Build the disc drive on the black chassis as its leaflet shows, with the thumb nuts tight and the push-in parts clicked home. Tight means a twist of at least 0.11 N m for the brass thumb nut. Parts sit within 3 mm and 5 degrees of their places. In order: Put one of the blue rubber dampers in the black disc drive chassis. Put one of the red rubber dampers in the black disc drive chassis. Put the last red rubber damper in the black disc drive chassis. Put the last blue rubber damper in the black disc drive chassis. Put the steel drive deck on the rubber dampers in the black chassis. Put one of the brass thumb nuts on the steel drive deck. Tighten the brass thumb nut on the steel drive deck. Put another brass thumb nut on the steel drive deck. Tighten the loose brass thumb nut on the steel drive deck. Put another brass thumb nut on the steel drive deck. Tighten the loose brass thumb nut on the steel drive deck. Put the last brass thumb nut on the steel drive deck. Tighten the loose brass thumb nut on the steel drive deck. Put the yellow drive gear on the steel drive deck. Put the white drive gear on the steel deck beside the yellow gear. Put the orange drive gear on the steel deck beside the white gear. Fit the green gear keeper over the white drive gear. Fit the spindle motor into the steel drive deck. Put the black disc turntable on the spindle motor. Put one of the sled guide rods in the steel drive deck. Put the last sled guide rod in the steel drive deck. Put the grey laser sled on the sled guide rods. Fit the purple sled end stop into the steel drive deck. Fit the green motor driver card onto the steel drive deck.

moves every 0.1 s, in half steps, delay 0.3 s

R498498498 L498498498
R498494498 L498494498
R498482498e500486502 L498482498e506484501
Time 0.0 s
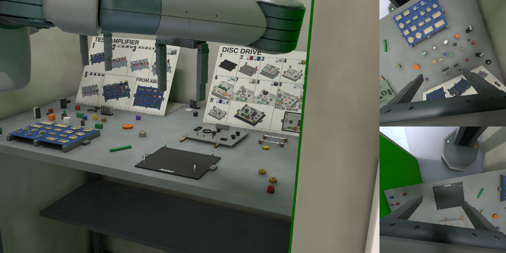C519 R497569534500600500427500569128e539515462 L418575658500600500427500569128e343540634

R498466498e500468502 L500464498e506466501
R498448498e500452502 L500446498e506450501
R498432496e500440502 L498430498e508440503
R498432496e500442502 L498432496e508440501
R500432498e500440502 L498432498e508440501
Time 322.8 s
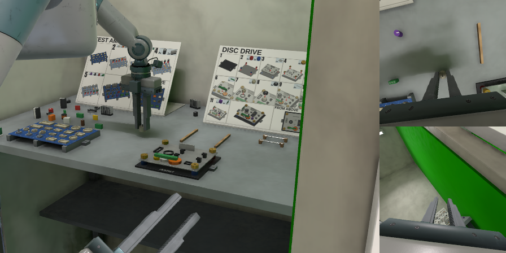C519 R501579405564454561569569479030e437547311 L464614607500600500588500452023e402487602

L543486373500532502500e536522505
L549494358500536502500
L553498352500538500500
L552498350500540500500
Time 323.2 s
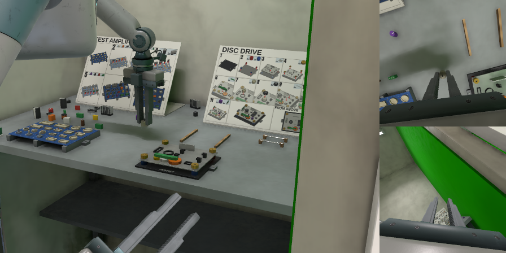C519 R501579405564454561569569479030e437547311 L468609595500600500582500443023e404487602

L551500352500540500500
L546502364498536500500
L541506379498532500500
L530510408498524500500
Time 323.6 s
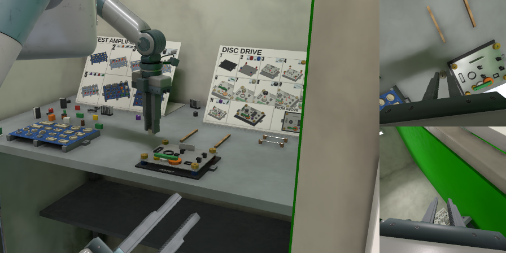C519 R501579405564454561569569479030e437547311 L476608573500600500569500427023e414495603

L520512436498516500500
L511512463500510500500
L504510480
L501506492
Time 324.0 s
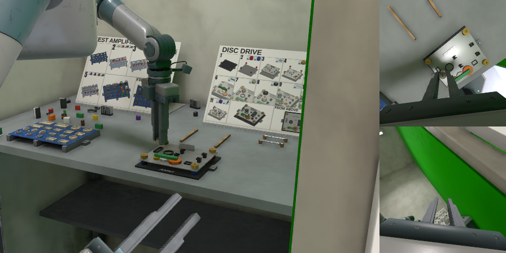C519 R501579405564454561569569479030e437547311 L482609556500600500556500417023e422502602

hold
hold
hold
hold
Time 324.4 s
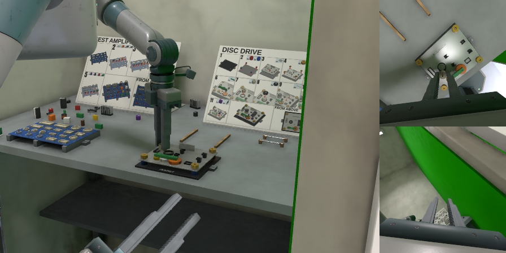C519 R501579405564454561569569479030e437547311 L483611552500600500553500415023e426506601

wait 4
L502498500
L506498503
L510498505
L511500507
L511500507
L511500507
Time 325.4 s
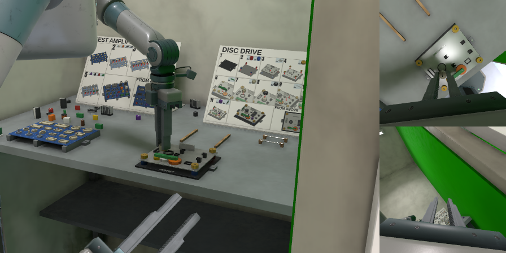C519 R501579405564454561569569479030e437547311 L484611552500600500553500415023e426506601

L511500507
L511502507
L508504505
L506506503
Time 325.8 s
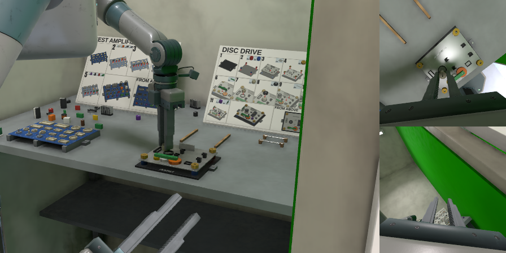C519 R501579405564454561569569479030e437547311 L486612553500600500553500415023e427506601

L502508500
L500510500
L498512500
L498514500
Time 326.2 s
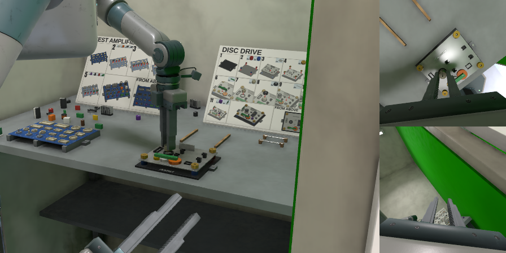C519 R501579405564454561569569479030e437547311 L487613554500600500553500415023e428507601

L498514500
L498514498
L498510498
hold
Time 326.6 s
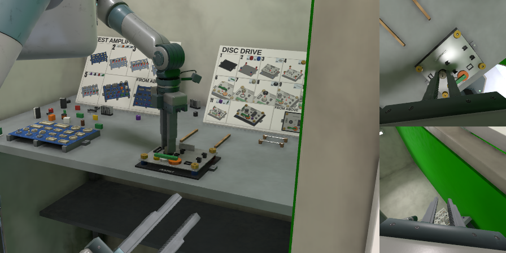C519 R501579405564454561569569479030e437547311 L487615554500600500553500415023e429508600

hold
hold
L498504500
L498500500500500500515
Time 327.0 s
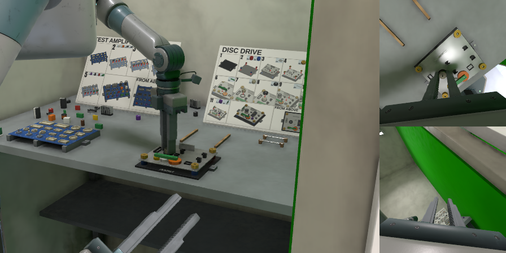C519 R501579405564454561569569479030e437547311 L487615554500600500553500415023e429508600

L498498500500500500507
hold
L498486498
L498476498
L498460498
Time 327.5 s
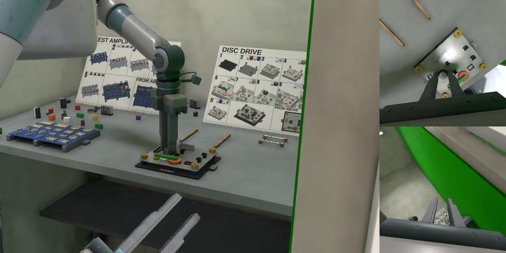C519 R501579405564454561569569479030e437547311 L487616554500600500553500415030e429508600

L498448498
L498440498
L500438498500500500511
L498446498
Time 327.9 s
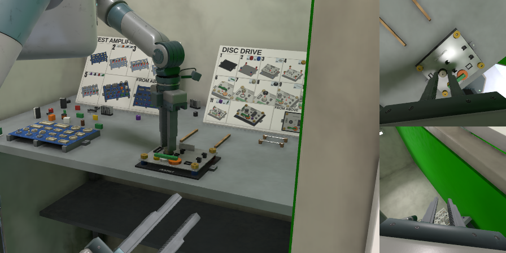C519 R501579405564454561569569479030e437547311 L487612554500600500553500415030e428507601

L498456498
L498472498
hold
hold
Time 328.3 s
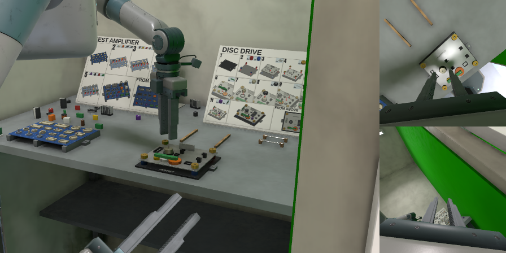C519 R501579405564454561569569479030e437547311 L487603554500600500553500415041e426503602

hold
hold
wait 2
B501503502
B506513507
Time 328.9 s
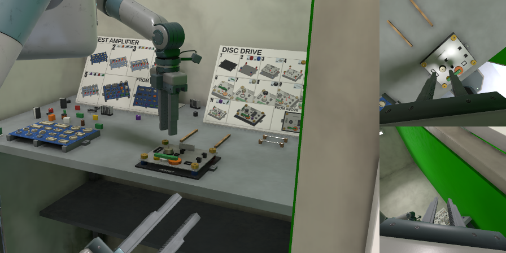C519 R501579405564454561569569479030e437547311 L487601554500600500553500415041e425501602

B512526514
B518540521
B522550527
B524556530
B525557531
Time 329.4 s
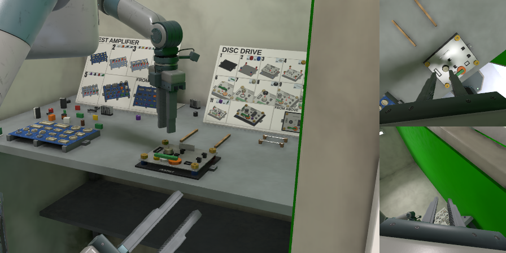C519 R502579410563453562570569481030e440547317 L485600559500600501554501416041e423501607

B524554529
B521547526
B516537520
B510524513
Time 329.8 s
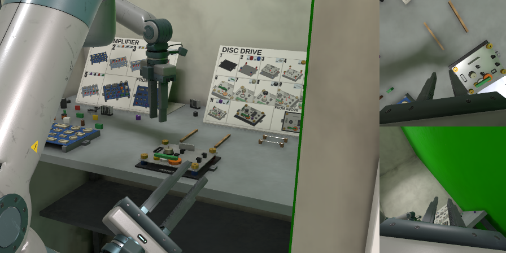C519 R506579446557454568571569486030e454547348 L475601592500600500562500421041e407501635

hold
hold
hold
hold
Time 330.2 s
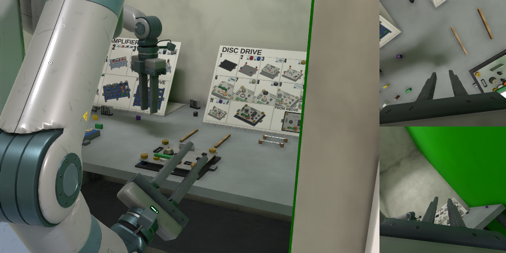C519 R506579465554454571572569490030e458547361 L468601609500600499566500425041e400501646

hold
hold
hold
hold
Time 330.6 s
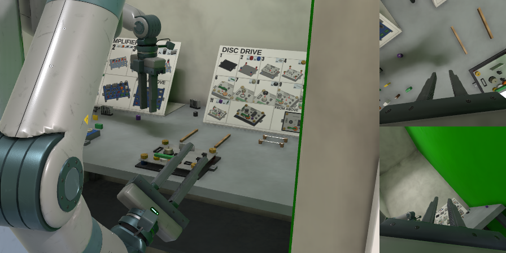C519 R506579462554454570572569490030e458547360 L469600607500600500566500425041e400501646

hold
hold
L496496500
L491492507500498500500
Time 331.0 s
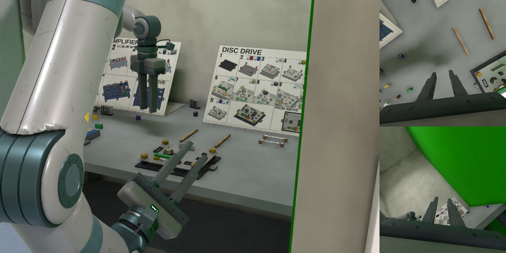C519 R506579464554454571572569490030e458547361 L468601609500600500566500425041e400501646

L478488524502492500500
L462484541504486500500
L438484565508478501500
L418486585508472501500
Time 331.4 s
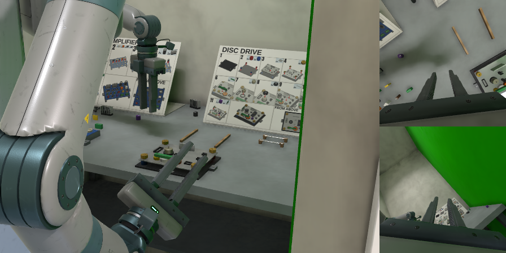C519 R506579463554454570572569490030e458547361 L468600609500600500566500425041e398500646

L403490602510468501500
L394494613512464501500
L391496619512464501500
L389496619514462501500
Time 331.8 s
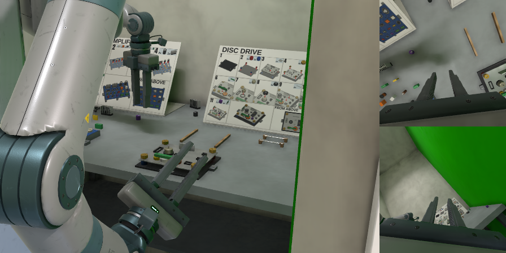C519 R506579463554454571572569490030e458547361 L459598619499600503574503433041e387492645

L389496621514462501500
L389496621514462501500
L389496621514462499500
L389496621514462497500
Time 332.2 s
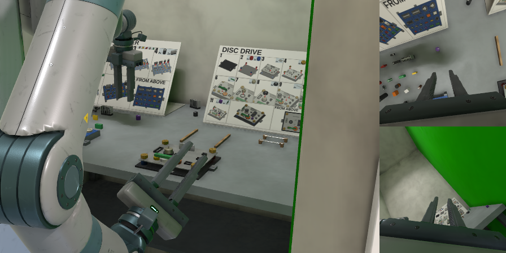C519 R506579464554454571572569490030e458547361 L442598638497600509586507450041e373482641

L389496621514462497500
L389496621514464497500e460466478
L389496621514464497500
L389494619514464495500
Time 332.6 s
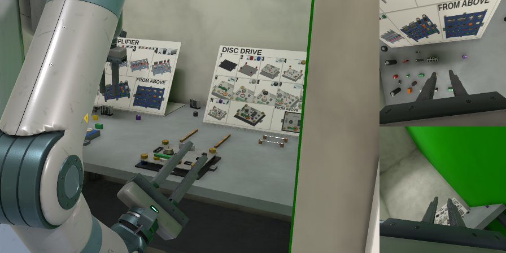C519 R506579463554454571572569490030e458547361 L424598657495599515595509469041e365473637

L389494619514462495500
L389494619514462495500
L391494621516462495500
L391496621517464493500
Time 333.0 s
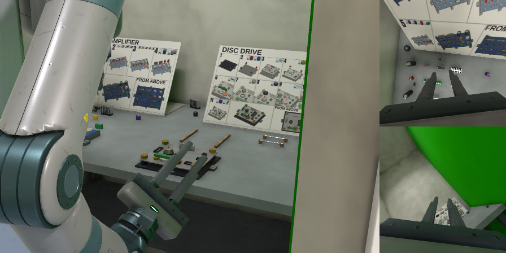C519 R506579464554454571572569490030e458547361 L409598674494598520599509487041e361470635

L393496617517466493500
L398496611515468493500
L411504596512472495500
L429512578512476495500
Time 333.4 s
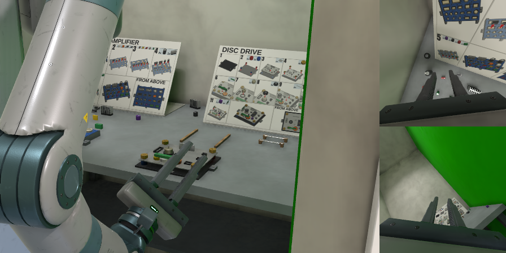C519 R506579463554454571572569490030e458547361 L392598693492596526600506508041e360468634

L451526554508484497500
L471536532506490499500
L485544515
L493544505
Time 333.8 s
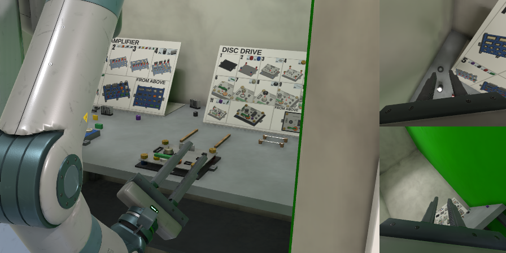C519 R506579464554454571572569490030e458547361 L376599710491595531597501526041e363472636

L498538502
L500528498
L500516498
hold
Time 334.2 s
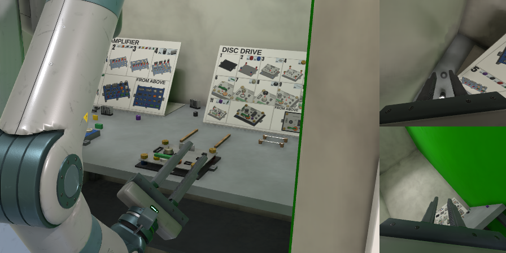C519 R506579463554454571572569490030e458547361 L373606713490594533596500528041e367478638

hold
hold
L500498498
hold
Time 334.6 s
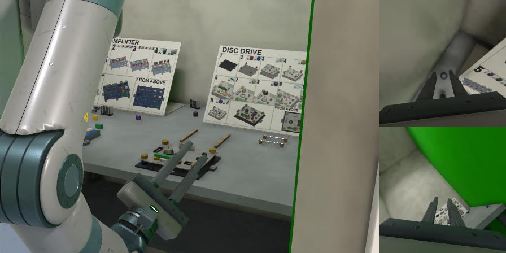C519 R506579463554454571572569490030e458547361 L373609713490594533596500528041e368479639

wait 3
L500502498
L500508498
L502524496
L502540496
L504554498
